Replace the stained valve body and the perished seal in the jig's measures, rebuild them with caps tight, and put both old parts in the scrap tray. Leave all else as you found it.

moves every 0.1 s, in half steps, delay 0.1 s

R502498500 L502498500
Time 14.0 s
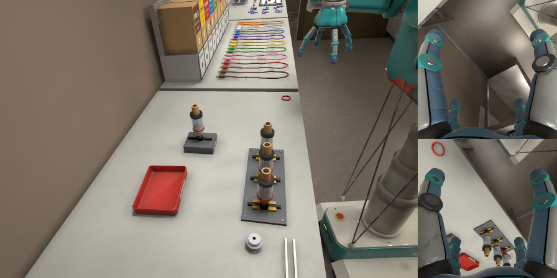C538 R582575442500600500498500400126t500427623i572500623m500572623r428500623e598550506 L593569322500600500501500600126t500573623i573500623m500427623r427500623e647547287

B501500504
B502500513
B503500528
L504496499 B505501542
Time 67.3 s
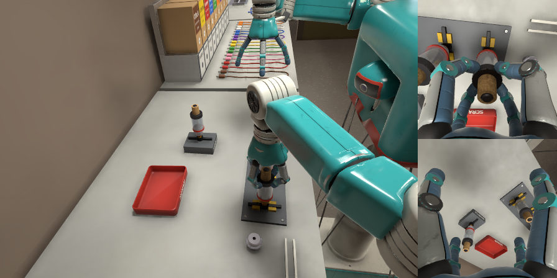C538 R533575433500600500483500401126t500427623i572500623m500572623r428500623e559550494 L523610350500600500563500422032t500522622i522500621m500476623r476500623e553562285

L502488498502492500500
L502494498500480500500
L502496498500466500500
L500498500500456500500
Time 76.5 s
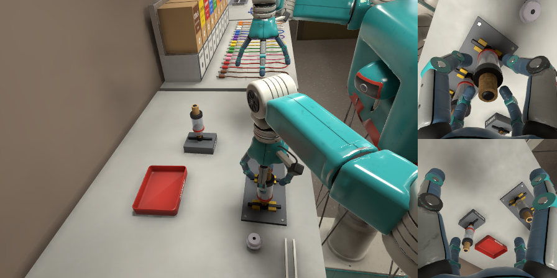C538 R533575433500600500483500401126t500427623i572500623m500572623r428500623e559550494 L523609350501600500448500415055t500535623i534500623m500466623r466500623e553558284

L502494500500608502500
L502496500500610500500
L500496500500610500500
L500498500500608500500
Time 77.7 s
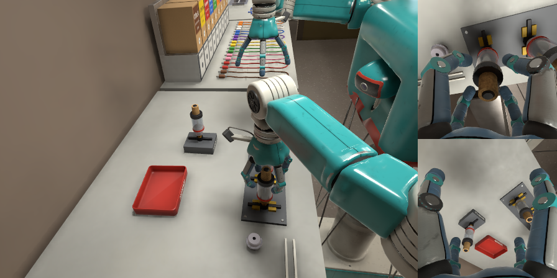C538 R533575433500600500483500401126t500427623i572500623m500572623r428500623e559550494 L523609349500600500484500599055t500535623i534500623m500466623r466500623e554560284

L502496500500608500500
L502496500500610500500e500494498
L502496500500610500500
L502496498500610500500
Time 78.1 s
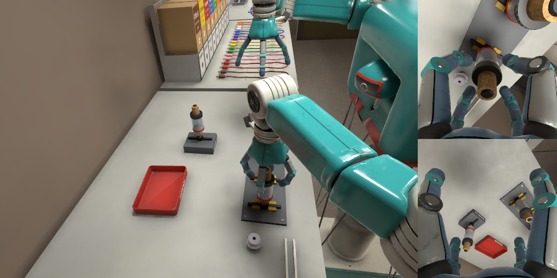C538 R533575433500600500483500401126t500427623i572500623m500572623r428500623e559551494 L523609350500600500561500580055t500535623i534500623m500466623r466500623e554560284

L502496498500610500500
L502496500500610500500
L502496502500610500500
R502498500 L500496500500608500500
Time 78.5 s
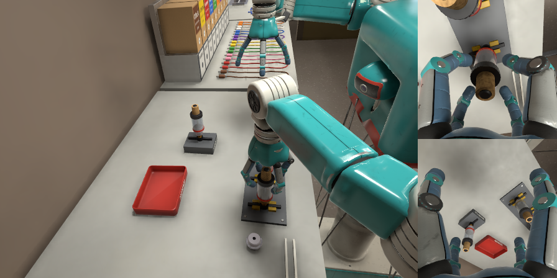C538 R533575433500600500483500401126t500427623i572500623m500572623r428500623e559551494 L523609350500600500599500510055t500535623i534500623m500466623r466500623e553561284

L500496498500598500500
L502496498500586500500
L502496500500572500500
L502496502500558500500
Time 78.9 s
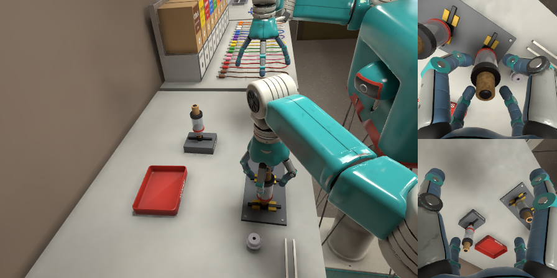C538 R533575433500600500483500401126t500427623i572500623m500572623r428500623e559551494 L523609349500600500583500444055t500535623i534500623m500466623r466500623e553562284

L502498502500544500500
L502498500500532500500
L502498500500516500500
hold
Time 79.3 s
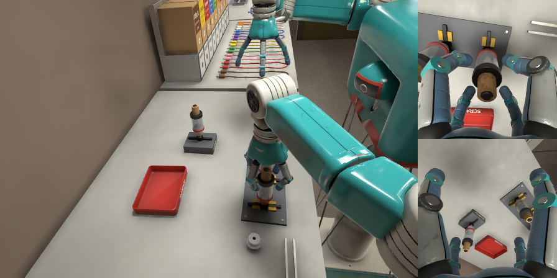C538 R533575433500600500483500401126t500427623i572500623m500572623r428500623e559551494 L523609350500600500563500422055t500535623i534500623m500466623r466500623e553562284

hold
Lt500492500i492500500m500508500r508500500
Lt500488500i488500500m500511500r512500500
Lt500488500i488500500m500511500r512500500
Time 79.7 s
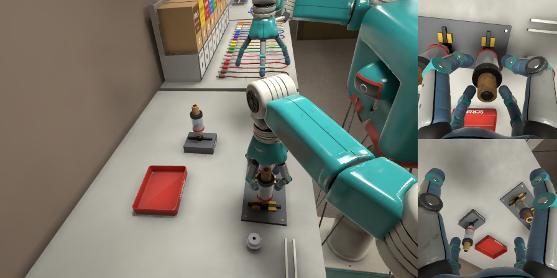C538 R533575433500600500483500401126t500427623i572500623m500572623r428500623e559551494 L523609350500600500563500422043t500528623i529500623m500471623r471500623e553562285

Lt500497499i495500499m500505499r505500499
Lt500486493i479500490m500521490r521500490
Lt500474485i464500476m500537476r536500476
Lt500468478i458500465m500543465r543500465
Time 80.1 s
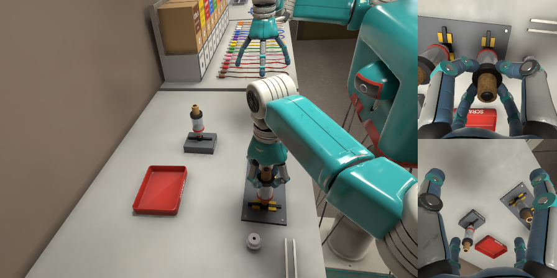C538 R533575433500600500483500401126t500427623i572500623m500572623r428500623e559551494 L523609350500600500563500422032t500522622i523500622m500477622r477500622e553562285

Lm500542466
Li459500466r541500466
Lt500470479i459500467
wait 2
L502492500
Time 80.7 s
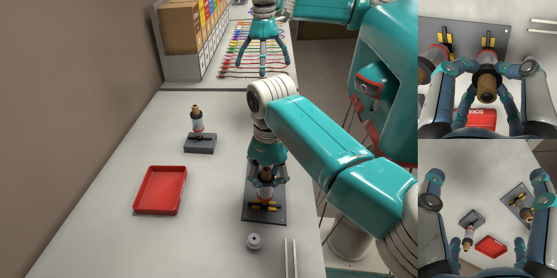C538 R533575433500600500483500401126t500427623i572500623m500572623r428500623e559551494 L523609350500600500563500422031t500521621i522500622m500477622r477500622e553562285

hold
L502492500500490500500
L502494498500480500500
L502496498500468500500
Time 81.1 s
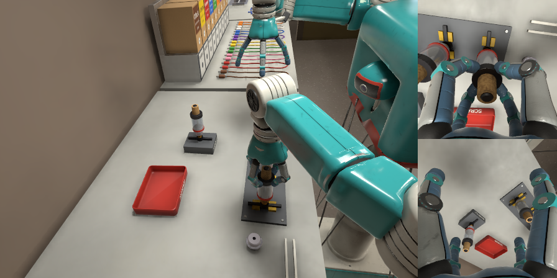C538 R533575433500600500483500401126t500427623i572500623m500572623r428500623e559551494 L523609350501600500568500427031t500521621i522500622m500477622r477500622e553562285

L502496498500456500500e503492496
L502496498500442500500
L502496500500432502500
L502496500500420500500
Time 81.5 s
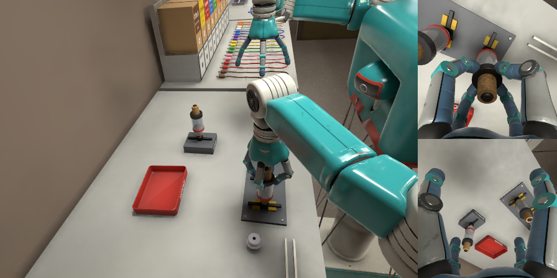C538 R533575433500600500483500401126t500427623i572500623m500572623r428500623e559551494 L523609350500600500592500460031t500521621i522500622m500477622r477500622e553561284

L502494500500410500500
L502494500500404500500
L502496500500404500500
L502496500500404500500
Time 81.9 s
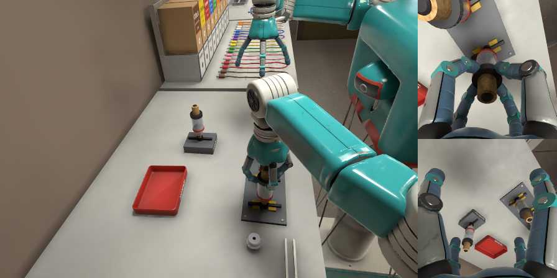C538 R533575433500600500483500401126t500427623i572500623m500572623r428500623e559551494 L523609350500600500596500527031t500521621i522500622m500477622r477500622e553561284

L502496498500404500500
L502494498500404502500
L502494500500404502500e500490500
L502494500500404500500
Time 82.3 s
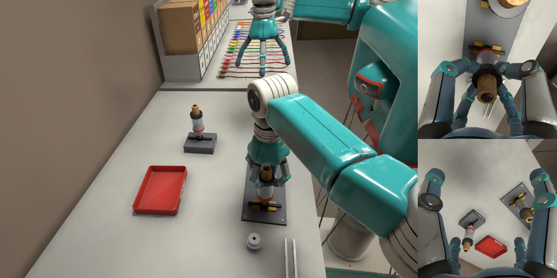C538 R533575433500600500483500401126t500427623i572500623m500572623r428500623e559551494 L523609350500600500555500583031t500521621i522500622m500477622r477500622e553560284

L502496498500404500500
L502496498500414500500
L502496498500424500500
L502496498500436500500
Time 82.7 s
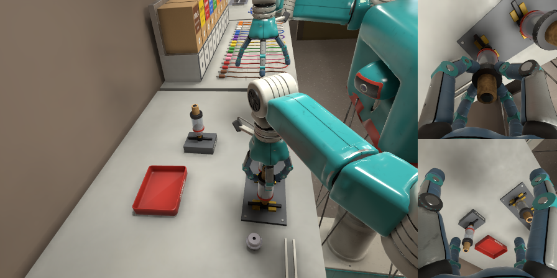C538 R533575433500600500483500401126t500427623i572500623m500572623r428500623e559551494 L523609350500600500494500600031t500521621i522500622m500477622r477500622e554560284

L502496500500448500500
L504496501500462500500
L504496501500474500500
L502496498500486500500
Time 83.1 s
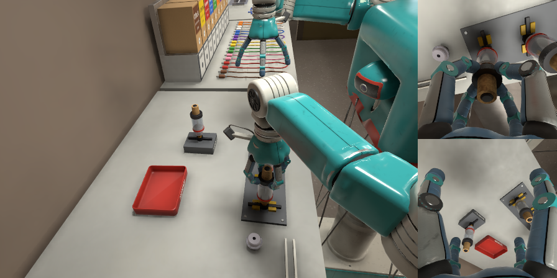C538 R533575433500600500483500401126t500427623i572500623m500572623r428500623e559551494 L523609350500600500465500594031t500521621i522500622m500477622r478500622e554559284

hold
hold
hold
L502492500
L502490500
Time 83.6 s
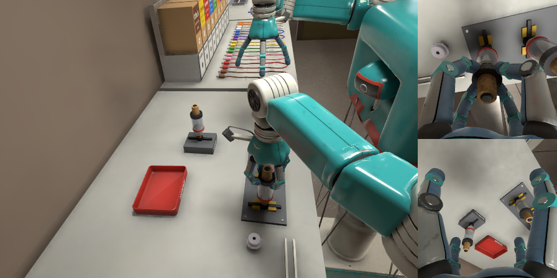C538 R533575433500600500483500401126t500427623i572500623m500572623r428500623e559551494 L523608350500600500463500593031t500521621i522500622m500477622r478500622e554559284

L502490500
L502490500
hold
hold
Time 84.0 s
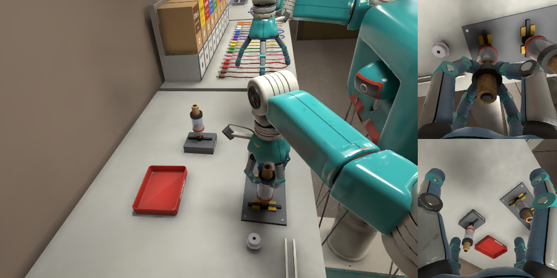C538 R533575433500600500483500401126t500427623i572500623m500572623r428500623e559551494 L523607350500600500463500593031t500521621i522500622m500477622r478500622e554559284

hold
L502490500
L502484502
L502480502
L502478500
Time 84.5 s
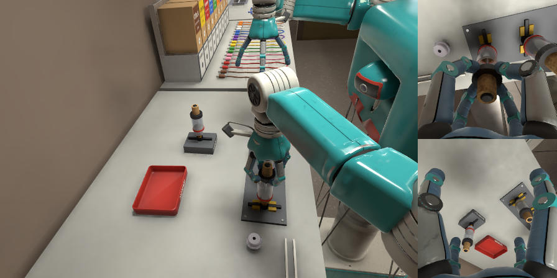C538 R533575433500600500483500401126t500427623i572500623m500572623r428500623e559551494 L523605350500600500463500593031t500521621i522500622m500477622r478500622e553558284

L500476498
L500474498
L502474498
L502474498
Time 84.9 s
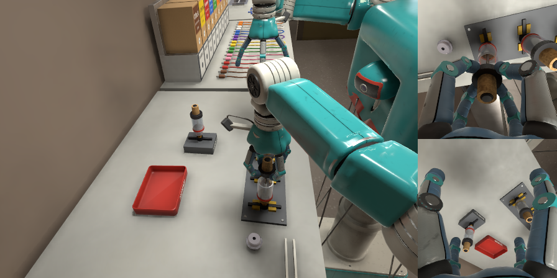C538 R533575433500600500483500401126t500427623i572500623m500572623r428500623e559551494 L523600350500600500463500593031t500521621i522500622m500477622r478500622e553556285

L502478498
L502484500
L502490500
hold
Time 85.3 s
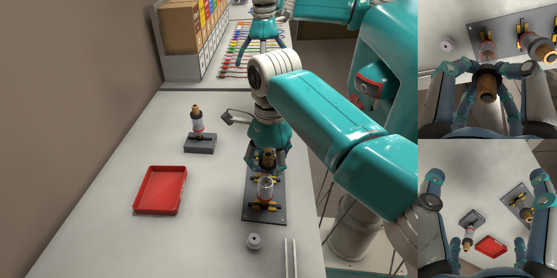C538 R533575433500600500483500401126t500427623i572500623m500572623r428500623e559551494 L523598350500600500463500593031t500521621i522500622m500477622r478500622e553555285

hold
L495496505
L486496510500498500500
L477496515
L469496517500496500500
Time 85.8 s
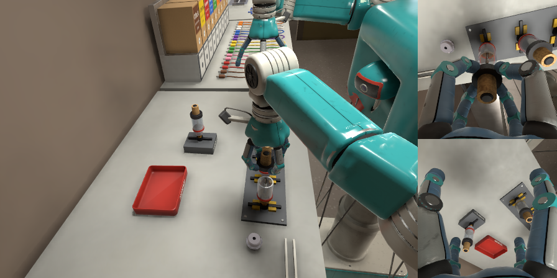C538 R533575433500600500483500401126t500427623i572500623m500572623r428500623e559551494 L520597351500600500462500592031t500521621i522500622m500477622r478500622e551555287

L462500522500496500500
L453502527500494502500
L444502533500494502500
L437506536500494500500
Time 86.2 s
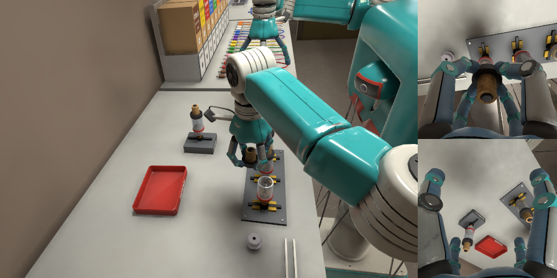C538 R533575433500600500483500401126t500427623i572500623m500572623r428500623e559551494 L511598356500600500459500591031t500521621i522500622m500477622r478500622e545557295

L436518534500494500500
L441530529500494502500
L456546523500492502500
L471560518500492502500
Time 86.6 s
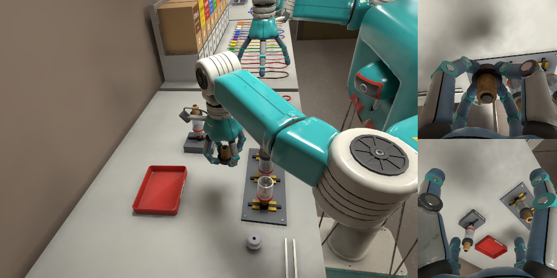C538 R533575433500600500483500401126t500427623i572500623m500572623r428500623e559551494 L497604363500600500454500589031t500521621i522500622m500477622r478500622e539561306

L486572510500494502500
L495576503500494500500
L498570500502494500500
L498560500502494502500
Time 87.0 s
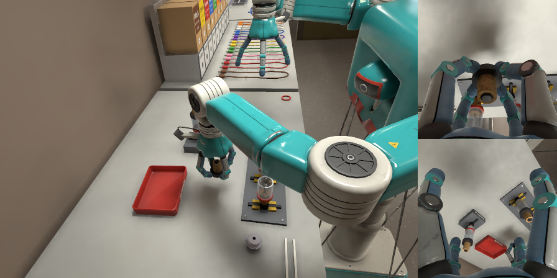C538 R533575433500600500483500401126t500427623i572500623m500572623r428500623e559551494 L494620365501600500450501587031t500521621i522500622m500477622r478500622e539569308

L500548498500496502500
L502536498500496500500
L502526500
L502520500500498500500
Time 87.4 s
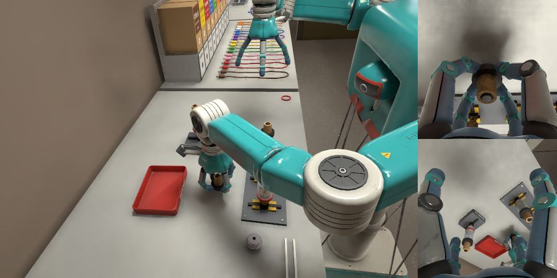C538 R533575433500600500483500401126t500427623i572500623m500572623r428500623e559551494 L494630365500600500447500585031t500521621i522500622m500477622r478500622e539573309

L502510500
hold
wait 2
L500498500
L500502500
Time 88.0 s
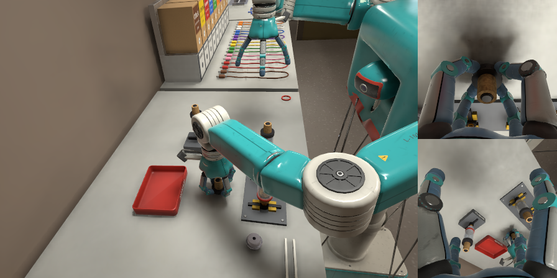C538 R533575433500600500483500401126t500427623i572500623m500572623r428500623e559551494 L494633365500600500447500585031t500521621i522500622m500477622r478500622e539574309

L502506500t500471480m500542465
L502508498
L502508498
L502504498
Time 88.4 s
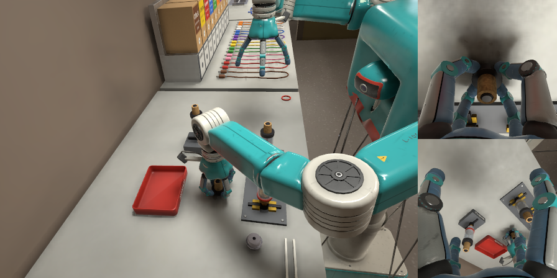C538 R533575433500600500483500401126t500427623i572500623m500572623r428500623e559551494 L494634365500600500447500585031t500521621i522500622m500477622r478500622e539575309

L502502500
hold
hold
hold
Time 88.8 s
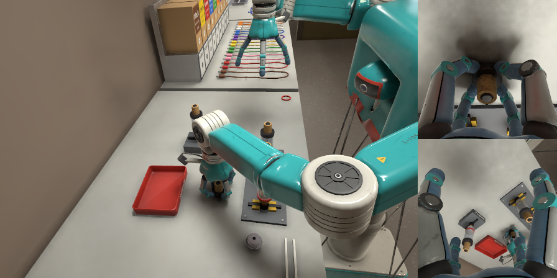C538 R533575433500600500483500401126t500427623i572500623m500572623r428500623e559551494 L494635365500600500447500585031t500521621i522500622m500477622r478500622e539576309

L502500498
L502502498
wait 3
Lt500484492i476500487m500526486r525500487
Lt500499500i499500500m500501500r501500500
Lt500501500i501500500m500499500r499500500
Lt500502500i502500500m500498500r498500500
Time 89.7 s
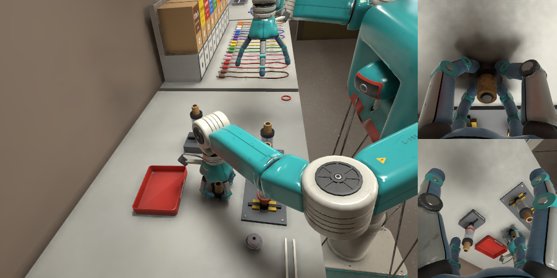C538 R533575433500600500483500401126t500427623i572500623m500572623r428500623e559551494 L494636365500600500447500585036t500524622i525500622m500475622r475500622e540576309

Lt500503500i503500500m500497500r497500500
Lt500508500i508500500m500492500r492500500
Lt500509500i510500500m500490500r490500500
Lt500507501i508500501m500492501r490500501
Li504500501r492500501
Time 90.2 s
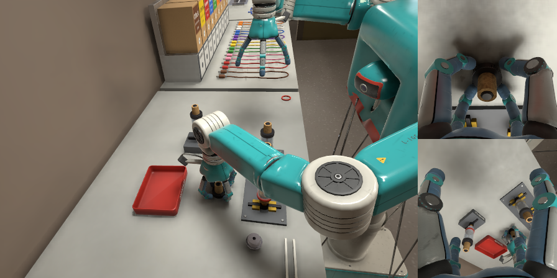C538 R533575433500600500483500401126t500427623i572500623m500572623r428500623e559551494 L494636365500600500447500585052t500532622i532500622m500467622r468500622e540576309

Li502500501r494500501
Li502500500
Li502500500
hold
Li500500501r499500500
Li499500500
L500496500r500500501
L502488500r502500500
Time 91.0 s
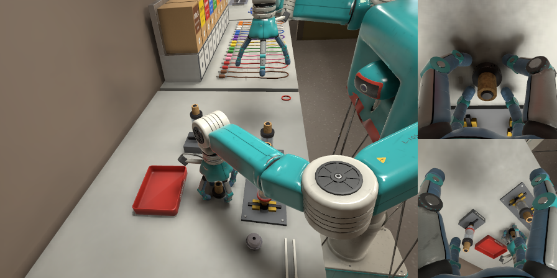C538 R533575433500600500483500401126t500427623i572500623m500572623r428500623e559551494 L494636365500600500447500585056t500534623i535500623m500465623r462500623e539576309

L502478500r503500500
L502466500m500501500
L504456503r502500500
L502444502
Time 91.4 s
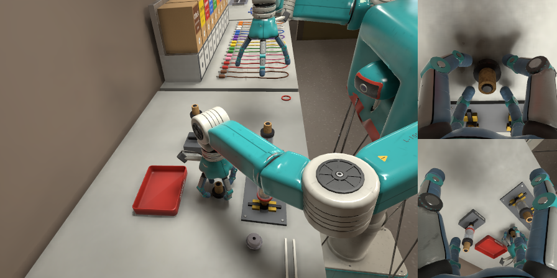C538 R533575433500600500483500401126t500427623i572500623m500572623r428500623e559551494 L494631365500600500447500584056t500534623i535500623m500465623r464500623e539573309

L502434500
L502426498
L501420496
L503418494
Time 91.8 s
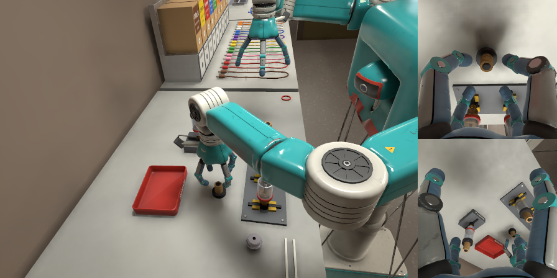C538 R533575433500600500483500401126t500427623i572500623m500572623r428500623e559551494 L494617365500600500447500584056t500534623i535500623m500465623r465500623e539565308

L507420493
L515424492
L531438487
L548456478
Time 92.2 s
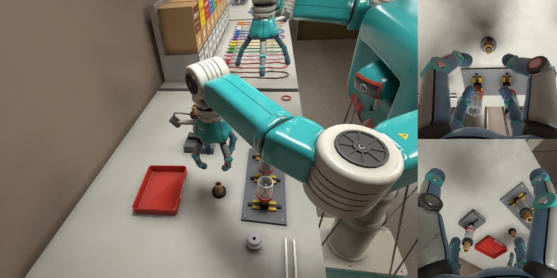C538 R533575433500600500483500401126t500427623i572500623m500572623r428500623e559551494 L496601364500600500447500585056t500534623i535500623m500465623r465500623e540558306

L564476468
L571490463
L571500463
L571506465e537490447
